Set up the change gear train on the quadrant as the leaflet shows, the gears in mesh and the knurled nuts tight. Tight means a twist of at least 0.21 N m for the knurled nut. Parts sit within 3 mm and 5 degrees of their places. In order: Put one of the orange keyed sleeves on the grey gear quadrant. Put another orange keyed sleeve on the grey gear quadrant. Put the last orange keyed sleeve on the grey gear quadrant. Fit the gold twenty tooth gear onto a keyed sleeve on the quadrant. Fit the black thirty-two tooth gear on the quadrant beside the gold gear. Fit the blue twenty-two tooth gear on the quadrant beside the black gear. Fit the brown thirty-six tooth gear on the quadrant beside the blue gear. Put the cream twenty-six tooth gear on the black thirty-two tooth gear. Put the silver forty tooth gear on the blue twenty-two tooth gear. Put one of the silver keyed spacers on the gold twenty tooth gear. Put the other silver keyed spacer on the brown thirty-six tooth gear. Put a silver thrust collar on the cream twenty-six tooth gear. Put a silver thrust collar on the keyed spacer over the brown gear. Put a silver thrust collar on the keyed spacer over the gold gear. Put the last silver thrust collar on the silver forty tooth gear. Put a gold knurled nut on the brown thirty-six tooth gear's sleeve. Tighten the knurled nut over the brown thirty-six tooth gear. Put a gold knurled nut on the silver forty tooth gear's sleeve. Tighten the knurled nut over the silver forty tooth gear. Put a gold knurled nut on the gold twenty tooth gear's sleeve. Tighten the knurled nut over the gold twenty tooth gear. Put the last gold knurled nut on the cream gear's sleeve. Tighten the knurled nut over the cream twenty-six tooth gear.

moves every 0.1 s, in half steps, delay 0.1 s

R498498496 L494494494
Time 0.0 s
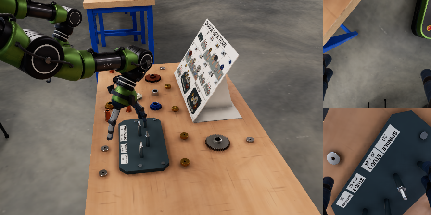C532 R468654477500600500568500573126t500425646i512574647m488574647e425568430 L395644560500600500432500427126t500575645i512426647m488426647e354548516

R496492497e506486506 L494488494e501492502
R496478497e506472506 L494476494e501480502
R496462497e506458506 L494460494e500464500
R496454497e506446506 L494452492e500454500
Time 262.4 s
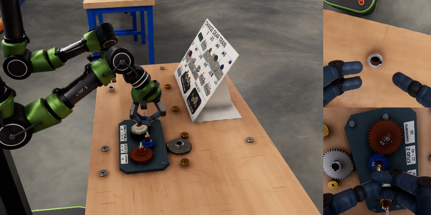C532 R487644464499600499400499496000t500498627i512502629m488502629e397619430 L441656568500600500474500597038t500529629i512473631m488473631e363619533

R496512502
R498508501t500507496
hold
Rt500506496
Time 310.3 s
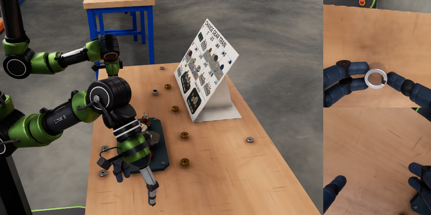C532 R484638391500600500433501574092t500445646i512554647m488554647e396620423 L448663555499600500491500600020t500519629i512481631m488483631e364619535

L527468452500538500500
L526466450500538500500
L525466448500538500500
L525466448497538499500
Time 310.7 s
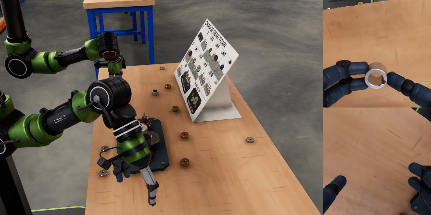C532 R484638391500600500433501574092t500445646i512554647m488554647e396620423 L452658548499600500512500599020t500519629i512481631m488483631e366620536

L525466448497538499500
L526470450497538499500
L526470450500538500500
L526470450500538500500
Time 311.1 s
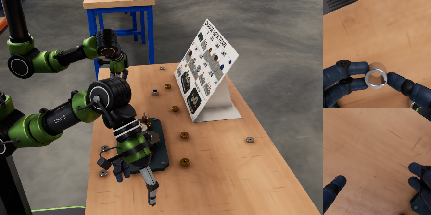C532 R484638391500600500433501574092t500445646i512554647m488554647e396620423 L456653540499600499533501595020t500519629i512481631m488483631e368620536

L526470450500538500500
L526470450500536500500
L526472450497536499500
L526474450497538499500
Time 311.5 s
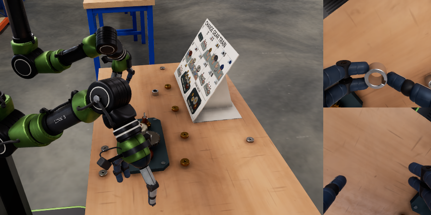C532 R484638391500600500433501574092t500445646i512554647m488554647e396620423 L461648532498600500551501586020t500519629i512481631m488483631e372620536

L525478453498538501500
L527480452500538500500
L525486453500538500500
L524488451499538498500
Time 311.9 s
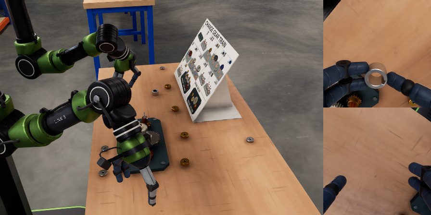C532 R484638391500600500433501574092t500445646i512554647m488554647e396620423 L465645524498600500568501574020t500519629i512481631m488483631e377620535

L524492451499538498500
L525494453499538498500
R496498502 L525496453498538501500
L527498452498538501500
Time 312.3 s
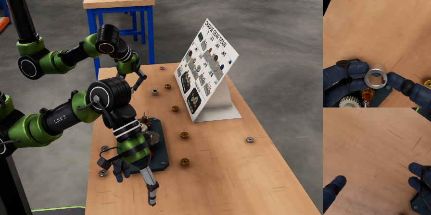C532 R484638391500600500433501574092t500445646i512554647m488554647e396620423 L470644516498600500582501558020t500519629i512481631m488483631e380620533

L526500450498538501500
L524502451499538498500
L524500451499538498500
L523500454499538498500t500495499i500506497
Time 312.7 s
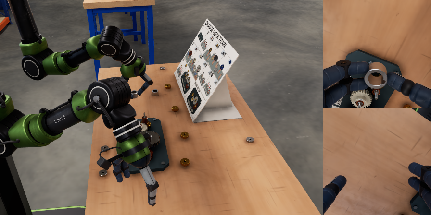C532 R484638391500600500433501574092t500445646i512554647m488554647e396620423 L474644508498600500592502540020t500519629i512481631m488483631e384620532

L523500454500538500500
L522500457498538501500
L524500456498538501500
L525502453497538499500
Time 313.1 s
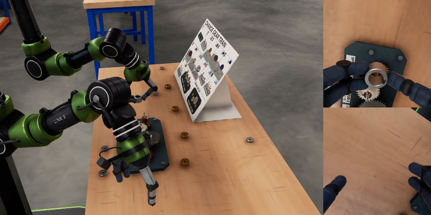C532 R483638391500600500433501574092t500445646i512554647m488554647e396620423 L478644501498600501598502520020t500519630i512481631m488483631e387619530

L525502453499534498500
L522506457499530498500
L516510467499524498500
L509514479
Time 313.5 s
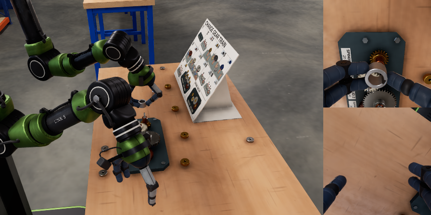C532 R483638391500600500433501574092t500445646i512554647m488554647e396620423 L482645493498600501600502501020t500519630i512481631m488483631e391618528

L503518489
L500516496
L497512499
hold
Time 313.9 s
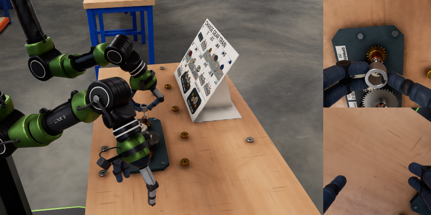C532 R483638391500600500433501574092t500445646i512554647m488554647e396620423 L483648491498600501600502497020t500519630i512481631m488483631e392618527

hold
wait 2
L498502501
L498506501
L499510503
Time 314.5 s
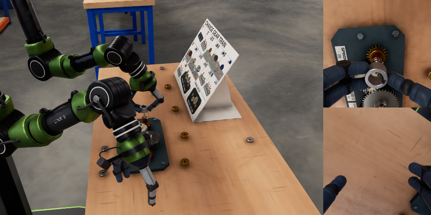C532 R483638391500600500433501574092t500445646i512554647m488554647e396620423 L483648491499600501600501497020t500519630i512481631m488483631e391618527

L499514503500498500500
L499518503
L498520501
L498518501
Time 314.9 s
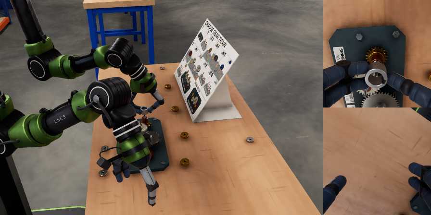C532 R483638391500600500433501574092t500445646i512554647m488554647e396620423 L483650491499600501600502497020t500519630i512481631m488483631e391618528

L498514501
L498510501
hold
L496504502
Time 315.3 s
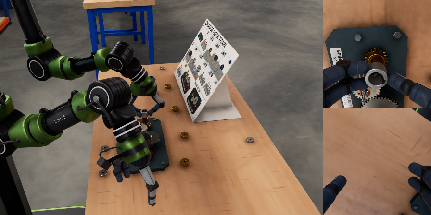C532 R483638391500600500433501574092t500445646i512554647m488554647e396620423 L483653491498600501600502497020t500519630i512481631m488483631e390618528

hold
hold
hold
L498500501
L498502501
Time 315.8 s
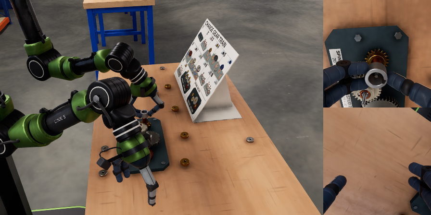C532 R483638391500600500433501574092t500445646i512554647m488554647e396620423 L483654491498600501600502498020t500519630i512481631m488483631e390619528

L498504501
L498506501
L497508504
L497508504
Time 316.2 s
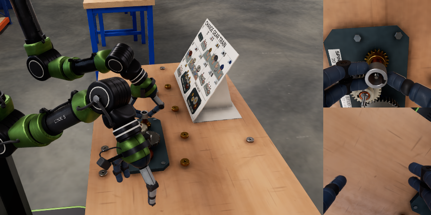C532 R483638391500600500433501574092t500445646i512554647m488554647e396620423 L483655491498600501600502497020t500519630i512481631m488483631e390619528

L497508504
L496508502
hold
hold
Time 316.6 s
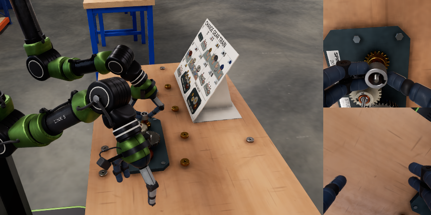C532 R483638391500600500433501574092t500445646i512554647m488554647e396620423 L483656491498600501600502497020t500519630i512481631m488483631e390619528

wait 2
L498500501
L496504502
L496506502
L496510502
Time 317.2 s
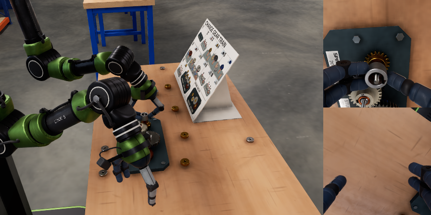C532 R483638391500600500433501574092t500445646i512554647m488554647e396620423 L483657491498600501600502497020t500519630i512481631m488483631e389619528

L498510501
L498512501
L496510502
L496510502
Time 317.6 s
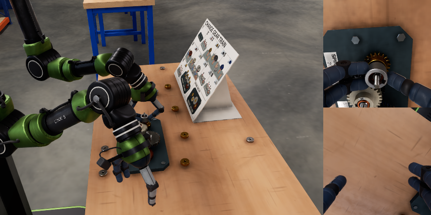C532 R483638391500600500433501574092t500445646i512554647m488554647e396620423 L483659491498600501600502497020t500520630i512481631m488483630e389619528

L498508501
L498508501
hold
Lt500494497
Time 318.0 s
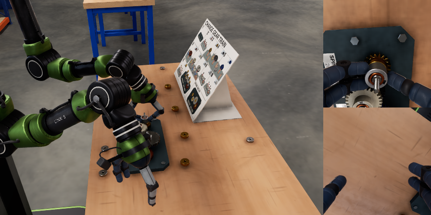C532 R483638391500600500433501574092t500445646i512554647m488554647e396620423 L483660491498600501600502497020t500520630i512481631m488483630e389619529

Lt500493496i500507496m500504498
Lt500492496m500505498
Li500508496
hold
Lt500494497i500506497m500504498
Lt500498499i500502499m500501499
Lt500501500i500499500m500499500
Lt500502500i500498500m500498500
Lt500503500i500497500m500496500
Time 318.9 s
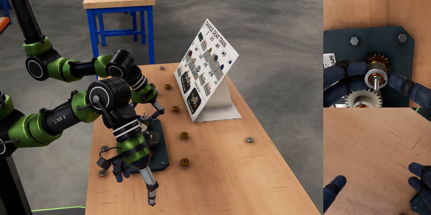C532 R483638391500600500433501574092t500445646i512554647m488554647e396620423 L483660491498600501600502497022t500520629i512480630m488483630e389619529

Lt500504500i500496500m500495500
L498498501t500508500i500494500m500492500
Lt500506500
hold
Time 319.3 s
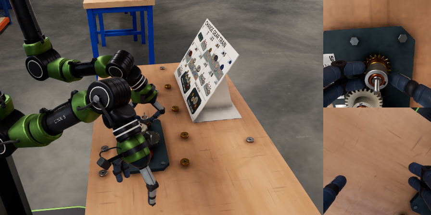C532 R483638391500600500433501574092t500445646i512554647m488554647e396620423 L483660491498600501600502497033t500526629i512475630m488476630e389619529

L498494501
L498480501
L498460501
L500434500
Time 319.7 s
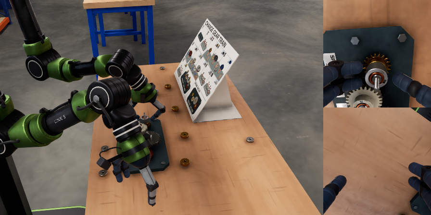C532 R483638391500600500433501574092t500445646i512554647m488554647e396620423 L483659491498600501600502497038t500529629i512473630m488474630e389619529

L502416504500498500500
L504410520502490499500
L504420541500482500500
L503446566500472500500
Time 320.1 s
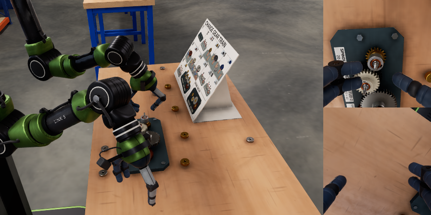C532 R483638391500600500433501574092t500445646i512554647m488554647e396620423 L484647493499600501600501500038t500529629i512473630m488474630e391618527

L502472585500464500500
L505492595500460500500
L508500596500456500500
L509502597502456499500
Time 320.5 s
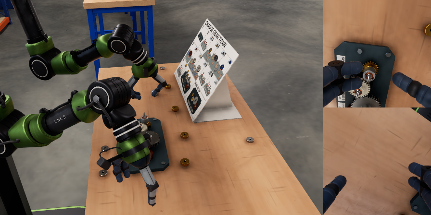C532 R483638391500600500433501574092t500445646i512554647m488554647e396620423 L485642505499600500598501519038t500529629i512473630m488474630e392618529

L508502596503456501500
L507500594502456499500
L507500591502456499500
L509500590502456499500
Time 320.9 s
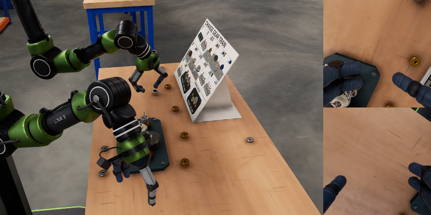C532 R483638391500600500433501574092t500445646i512554647m488554647e396620423 L486642520499600500591501542038t500529629i512473630m488474630e392618531

L512500591502456499500
L512500591500458500500
L510500592500458500500
L508500593500456500500
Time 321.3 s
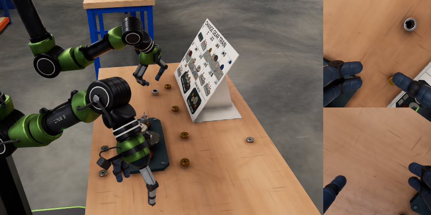C532 R483638391500600500433501574092t500445646i512554647m488554647e396620423 L488643534499600500578501562038t500529629i512473630m488474630e394618533

L508504596502456499500
L508520593502458499500
L506538585502460499500
L505554565502470499500
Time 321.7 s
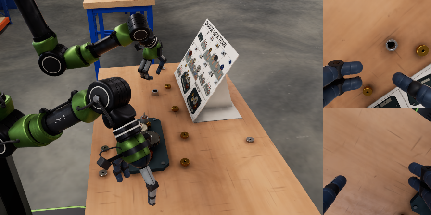C532 R483638391500600500433501574092t500445646i512554647m488554647e396620423 L490644549499600499562501579038t500529629i512473630m488474630e397617535

L502564542502480499500
L498560522
L496550509
L496534502500498500500
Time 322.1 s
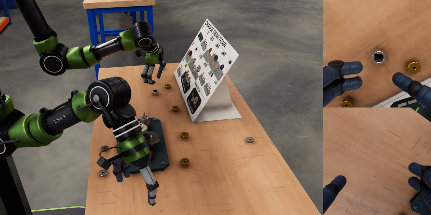C532 R483638391500600500433501574092t500445646i512554647m488554647e396620423 L491654556499600500552501585038t500529629i512473630m488474630e397617536

L498522501
L498512501
hold
hold
